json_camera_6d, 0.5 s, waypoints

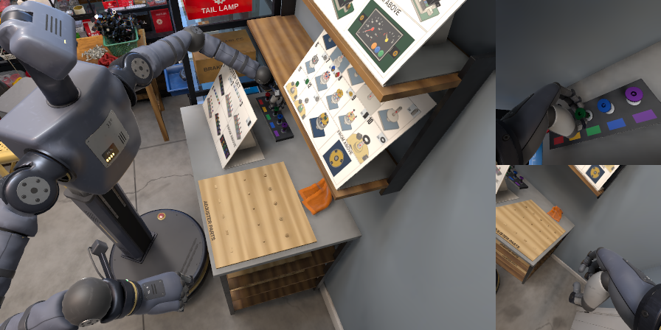R -172 294 690, 1 58 81, 93 -31 21, 11, tips 17 28 107, 17 66 108, 6 43 74, -10 40 66, -21 39 60. L 135 -272 1444, -12 63 77, -87 30 -38, 19, tips 16 -31 124, 24 -64 125, 6 -65 125, -10 -40 61, -21 -40 55. Base. Camera 1082, -1 -58 -81
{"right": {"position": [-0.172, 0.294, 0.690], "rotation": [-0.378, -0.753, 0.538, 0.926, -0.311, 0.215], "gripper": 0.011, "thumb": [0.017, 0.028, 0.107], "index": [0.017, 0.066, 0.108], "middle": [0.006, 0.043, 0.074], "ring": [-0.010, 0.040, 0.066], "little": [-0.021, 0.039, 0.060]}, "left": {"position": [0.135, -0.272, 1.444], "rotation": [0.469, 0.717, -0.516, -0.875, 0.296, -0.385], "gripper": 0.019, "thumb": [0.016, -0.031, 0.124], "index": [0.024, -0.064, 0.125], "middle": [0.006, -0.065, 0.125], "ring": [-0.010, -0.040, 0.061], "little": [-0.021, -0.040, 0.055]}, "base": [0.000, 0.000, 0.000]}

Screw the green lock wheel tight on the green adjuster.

{"right": {"position": [-0.172, 0.294, 0.689], "rotation": [-0.378, -0.753, 0.539, 0.926, -0.310, 0.215], "gripper": 0.012, "thumb": [0.017, 0.028, 0.107], "index": [0.017, 0.066, 0.108], "middle": [0.006, 0.043, 0.073], "ring": [-0.010, 0.040, 0.066], "little": [-0.021, 0.039, 0.059]}, "left": {"position": [0.136, -0.271, 1.444], "rotation": [-0.182, 0.796, -0.577, -0.975, -0.224, -0.002], "gripper": 0.004, "thumb": [0.015, -0.042, 0.120], "index": [0.023, -0.059, 0.124], "middle": [0.006, -0.057, 0.122], "ring": [-0.010, -0.041, 0.056], "little": [-0.021, -0.041, 0.052]}, "base": [0.000, 0.000, 0.000]}
